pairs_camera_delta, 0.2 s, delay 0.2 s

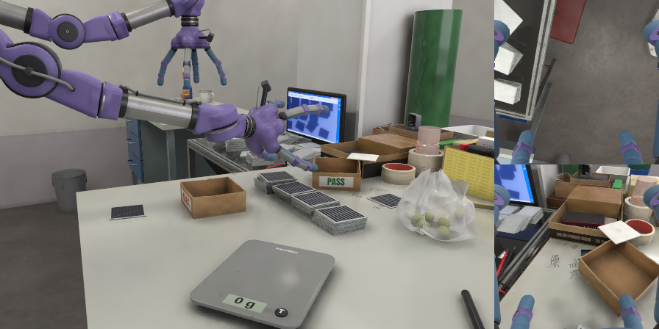R 133 -82 1155, 73 5 68, 35 83 -44, 195, tips 0 -110 179, 110 0 178, 1 109 179, -110 0 179. L -192 -292 1459, 0 96 26, -2 26 -96, 195, tips 0 110 179, 110 0 179, 0 -110 179, -110 0 179. Camera 361, 0 -96 -26

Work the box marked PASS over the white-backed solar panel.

R: position x=-3 y=+1 z=-1 rotation rx=+0.1 ry=+0.0 rz=+0.2 thumb thumb_x=+0 thumb_y=-1 thumb_z=+0 index index_x=+0 index_y=+0 index_z=+0 middle middle_x=-1 middle_y=+1 middle_z=-1 ring ring_x=+0 ring_y=+0 ring_z=+0 | L: position x=+0 y=+0 z=+0
